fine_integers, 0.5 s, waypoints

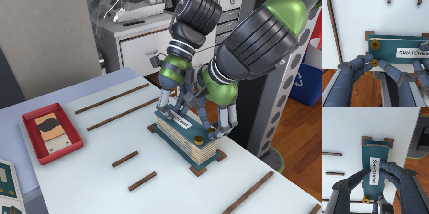R 462 117 94, 0 0 -100, -98 -18 0, 20, tips 0 -19 145, 12 17 146, -12 18 146. L 439 219 96, 0 1 -100, -5 -100 -1, 11, tips 0 15 145, 12 -13 146, -12 -13 146. Base. Camera 748 465 446, -46 -66 -60, -81 59 -3
46245,11685,9424,-24101,20130,-28,1991,0,-1930,14495,1151,1742,14632,-1152,1798,14607,43941,21855,9631,-31262,708,-7,1058,0,1480,14510,1152,-1251,14626,-1151,-1325,14638,0,0,0

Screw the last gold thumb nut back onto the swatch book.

46239,11678,9257,-24106,20108,-30,2031,0,-1960,14567,1152,1810,14714,-1152,1837,14621,43819,21892,9511,-29938,9262,-14,749,0,1354,14410,1152,-1044,14582,-1152,-1316,14624,2,1,-1
